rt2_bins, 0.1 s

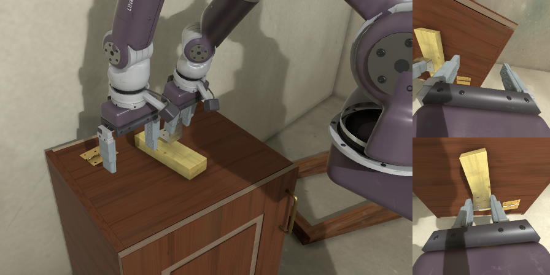R 548 45 117, 28 -1 -96, 2 100 0, 39. L 496 225 151, 7 0 -100, 0 100 0, 94. Camera -34 619 628, 54 -63 -56, -74 -67 3

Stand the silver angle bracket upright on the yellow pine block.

0 128 128 124 128 128 128 174 128 128 128 128 128 128 1
